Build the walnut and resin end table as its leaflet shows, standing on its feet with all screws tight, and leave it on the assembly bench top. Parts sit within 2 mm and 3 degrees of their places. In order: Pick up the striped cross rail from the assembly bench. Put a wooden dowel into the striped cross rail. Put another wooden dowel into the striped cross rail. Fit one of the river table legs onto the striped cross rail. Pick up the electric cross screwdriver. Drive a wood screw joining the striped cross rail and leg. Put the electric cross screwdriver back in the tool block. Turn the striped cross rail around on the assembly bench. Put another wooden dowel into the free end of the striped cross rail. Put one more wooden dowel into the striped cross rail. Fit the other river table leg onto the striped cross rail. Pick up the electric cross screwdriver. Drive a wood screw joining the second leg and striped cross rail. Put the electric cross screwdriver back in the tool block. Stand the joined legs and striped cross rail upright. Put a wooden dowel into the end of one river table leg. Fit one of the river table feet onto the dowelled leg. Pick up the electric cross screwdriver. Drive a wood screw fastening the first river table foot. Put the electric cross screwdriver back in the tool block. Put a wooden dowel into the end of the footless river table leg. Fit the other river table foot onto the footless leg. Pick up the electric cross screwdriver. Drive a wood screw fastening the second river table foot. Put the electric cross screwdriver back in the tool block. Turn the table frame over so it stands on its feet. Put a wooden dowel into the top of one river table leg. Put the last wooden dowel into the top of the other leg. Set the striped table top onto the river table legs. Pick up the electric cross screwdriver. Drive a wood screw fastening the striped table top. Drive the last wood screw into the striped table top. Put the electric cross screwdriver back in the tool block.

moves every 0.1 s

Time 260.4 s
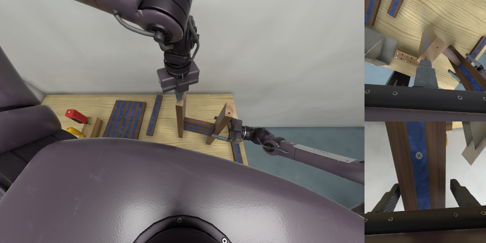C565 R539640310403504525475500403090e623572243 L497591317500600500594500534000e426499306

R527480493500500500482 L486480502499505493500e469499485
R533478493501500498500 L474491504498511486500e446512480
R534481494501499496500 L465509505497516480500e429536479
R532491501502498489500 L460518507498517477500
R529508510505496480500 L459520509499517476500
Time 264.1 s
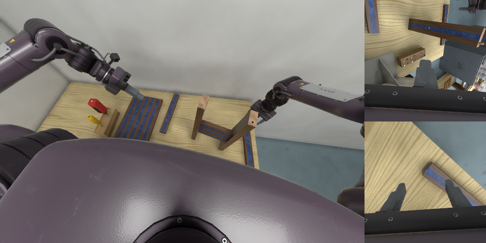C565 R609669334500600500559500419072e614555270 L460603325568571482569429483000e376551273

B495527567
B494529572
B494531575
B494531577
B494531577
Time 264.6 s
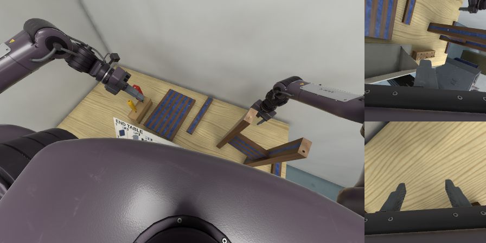C565 R610669334500600500559500419072e615555269 L460603325569571482568429483000e378551274

B494531575
B494529571
B495527565
B496524558
B497521550
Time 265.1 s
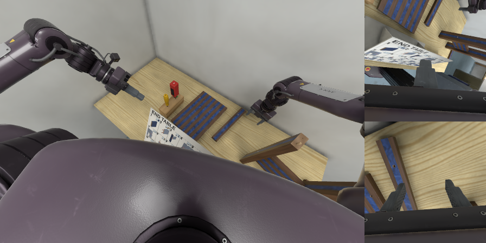C565 R610669334500600500559500419072e615555271 L460603325569570482568429483000e377551273

B497516541
B498512531
B499508520
hold
R501500499
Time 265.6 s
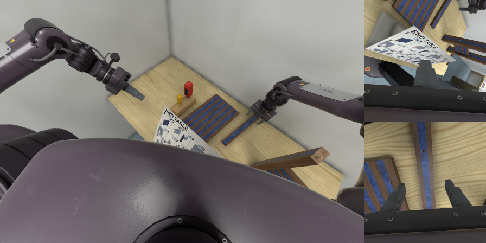C565 R610669334500600500559500419072e612555273 L460603325569571482568429483000e375551271

hold
hold
hold
hold
R499499498
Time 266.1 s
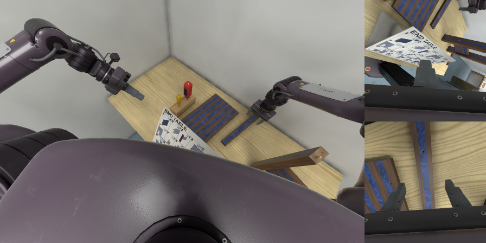C565 R609669334500600500559500419072e612555273 L460603325569571482568429483000e374551271

R500501498
R500510498
R500517498
R500513498
hold
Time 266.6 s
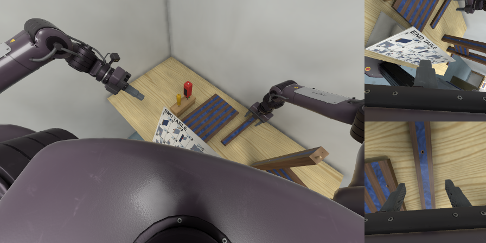C565 R609674334500600500559500419072e610558274 L460603325568571482568429483000e374551271

hold
hold
hold
R496506496500499500500
R492514494
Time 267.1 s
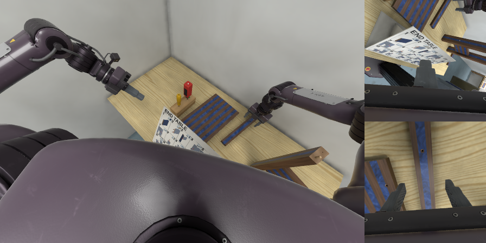C565 R608676333500600500560500420072e610559274 L460603325569571482568429483000e374551271

R490520493
R492523494
R495526495
R498526497
R500524498
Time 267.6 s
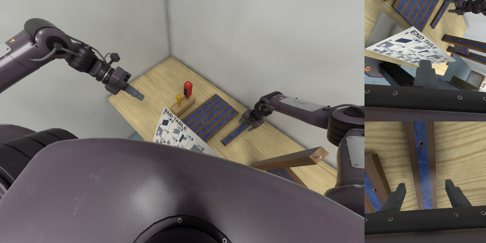C565 R605690331500600500560500420072e606567276 L460603325568571482568429483000e374551271

R500521499
R500516499
R500511499
R500506499
hold
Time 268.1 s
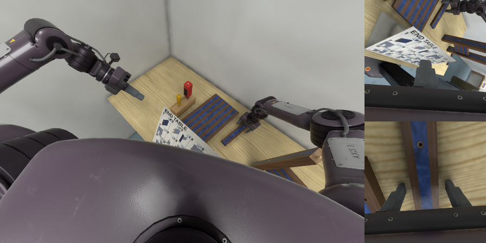C565 R605697331500600500560500420072e601574277 L460603325569571482568429483000e374551271

hold
R501499499500499500460
R501499499500499500460
R500499499500500500460
hold
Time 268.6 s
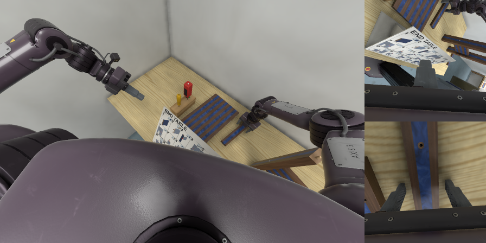C565 R605697331500600500560500420066e601574278 L460603325569571482568429483000e374551271

hold
R500499498501500500460
R500499498501500500460
R500499499500500500490
R500499499500500500490
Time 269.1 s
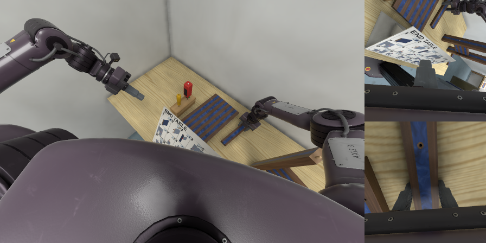C565 R605697331500600500560500420043e601574277 L460603325568571482568429483000e374551271

R500499499500500500490
hold
hold
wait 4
R500483499 L515498507499500494540
R500466499 L532497517497500487540
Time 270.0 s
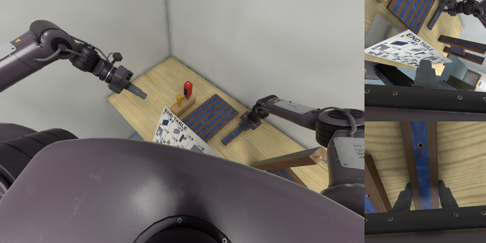C565 R605692332501600501560500420043e603572277 L465602328573566481564425484000e375550273

R496455499501499503500 L542496523496500483540e511480533
R488452499502498506500e524473485 L547496526495500481540e516486538
R478451502504495512500 L550495527495499480540
R471454503506492518500 L550494529495499479540
R466455503508491520500 L549494528495499479535
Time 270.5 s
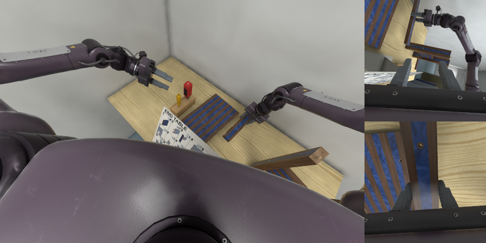C565 R594667333480598507566519427043e616557267 L490601343591534476533406492056e384544293

R463455503508491521500 L548494527495499479500
R463455502508491521500 L544493525496499480500
R463455503509491521500 L538494522496499483500
R462455503509491521500 L529495517497499487500
R461456502510492520500 L521497512498499490500
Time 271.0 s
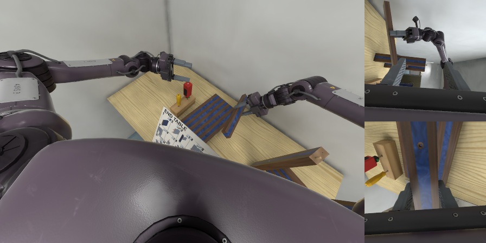C565 R574643335443581516562555444043e623553255 L510598355597504474504400500070e399557309

R460457502511493520500 L511498506499499494500
R459458502511494520500e504503492
R458458503512494519500e502504494
R457459503513494519500e501508496
R457461503513495520500e500512499
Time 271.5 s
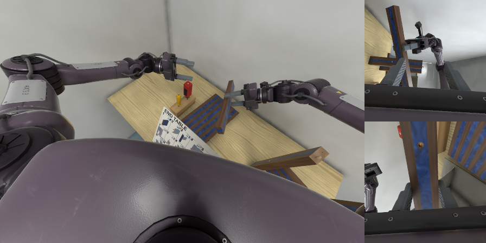C565 R551620337417550523542584467043e626554249 L512598357597500475500400500070e402561310

R457463503513496520500
R455464503513497519500
R455466502514497519500
R458470502513498518500
R461475502511499516500 L500499499
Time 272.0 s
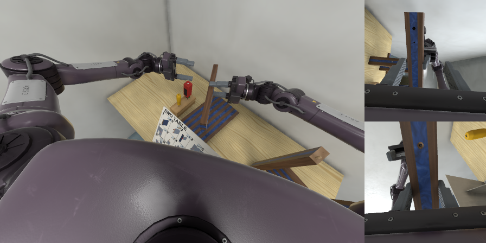C565 R527603339404513525511599491043e624564250 L512597357597500475500400500070e402561310

R469480501509499512500
R478485500507499509500
R489492499504500505500 L500499498
R497497498501500502500
hold
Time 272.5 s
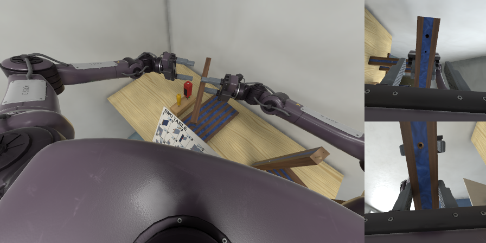C565 R519597339403500525500600500043e621570253 L512597357597500475500400500070e402561310

hold
L510499496
R500499499 L520499492
L526499490500499500500
L526499491
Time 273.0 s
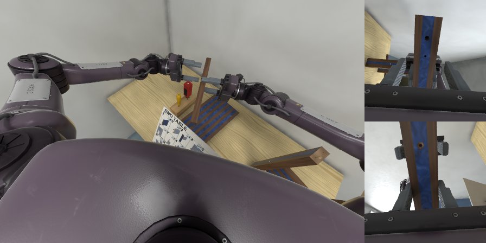C565 R519598339403500525500600500043e621570253 L521597354597500476500400500070e404562312

L522499491
L515499494
L507500496
hold
L499499499
L499499499500500500460
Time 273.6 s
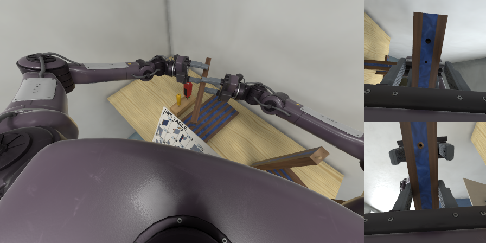C565 R519598339403500525500600500043e621570253 L527597352597500476500400501070e407562314

L500499499500500500460
L500499499500500500460
hold
L500499499501500500460
L499499498501500500460
L500499498500500500460
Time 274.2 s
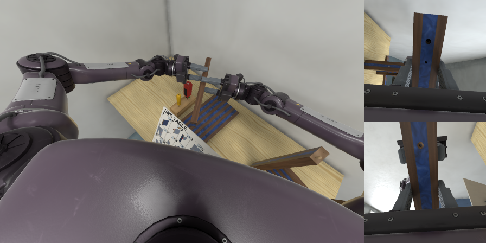C565 R519597339403500525500600500043e621570253 L527597352597500476500400500043e407562314

L500499498500500500490
L500499499500500500490
L500499499500500500490
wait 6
L499498498
hold
hold
hold
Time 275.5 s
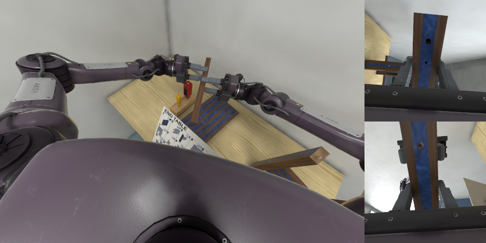C565 R519597339403500525500600500043e621570253 L527597352597500476500400500043e407562314

R501500499500500500527
hold
hold
hold
hold
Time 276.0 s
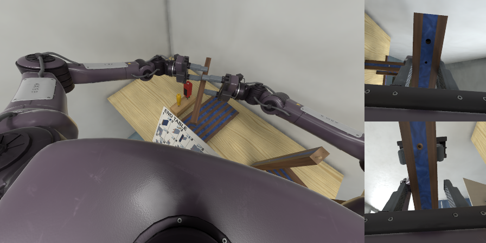C565 R519598339403500525500600500070e621570253 L526597352597500476500400500043e407562314

hold
hold
hold
R517499494 L483498502e497497498
R536498489 L469497506498499501500
R548496486500500498500 L475494504491496507500
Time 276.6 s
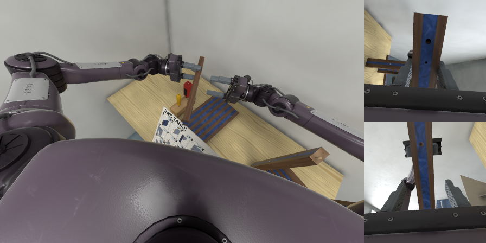C565 R530598336403501525500600500070e623568248 L518597354597502477502400503043e404560311

R553493483499500496500 L490490500482492514500
R555488482498500491500 L499488497478490518500
R553484480497500485500 L503487496477490520500
R545479473496499482500 L504487496477490520500
R537476464495499482500 L503488495477490519500
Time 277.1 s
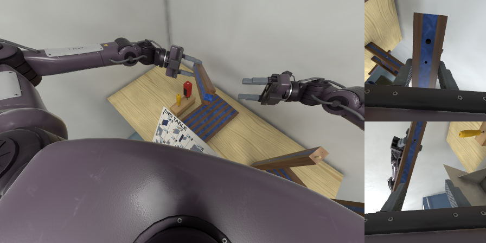C565 R557590325406524525524597494070e630553230 L518591353595529490530417546043e396550307

R527477455495500481500 L502488495477490518500
R518480448495499481500 L502488494477490519500e508480508
R513488444495499481500 L502488493476490519500e513480511
R512498443495499481500 L502489494476490519500e517480513
R510506446495499482500 L502490494477490519500
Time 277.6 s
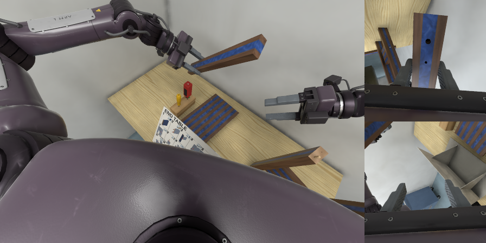C565 R567584297421557522555582486070e628546205 L520586351581557489540460582043e400540311

R508511452495499484500 L502489494478489518500
R506510461496499488500e493505480 L503488494480486517500
R504507471497499491500e494504487 L503488493482483517500
R501503483e498501494 L504487492485480517500
R499501493499499498500 L504488491487478517500
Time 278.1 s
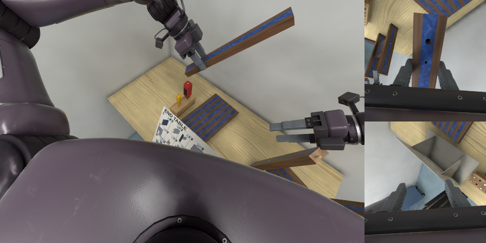C565 R570588281431570518568571482070e624548193 L522580348562578489515502599043e412530317

L504490492488478517500
L504493492488478517500
L504495491488477517500e534479505
L504497490489477517500e535475501
L504499490493475516500e533475498
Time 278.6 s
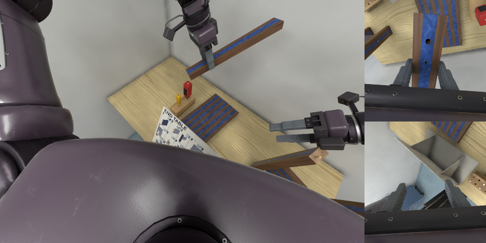C565 R570588281431571517568571482070e624548193 L525577343536593492467521592043e428518319

L504501491497474515500e531474494
L504504491498473514500e533471489
L503506492499473514500e537472487
L503506492499476513500e537480489
L503506492499479511500e536486489
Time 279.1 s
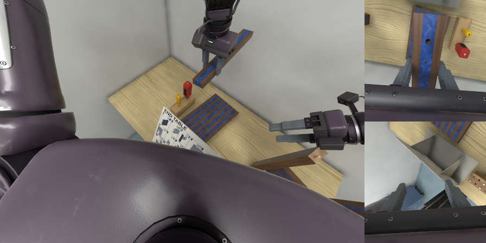C565 R570588281432571517568571482070e624548194 L527581339510600500423508563043e447504314

L501505494499483508500e529492491
L500502496500488506500e522495493
L499500497501494503500e514497496
R498499499 L498499498501498500500
hold
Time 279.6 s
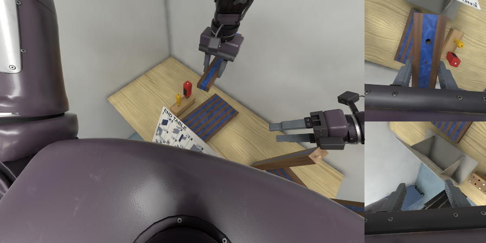C565 R569588281432571517568571482070e624548194 L528582338502600500413502550043e456501311

L498499499500500500500
hold
hold
hold
hold
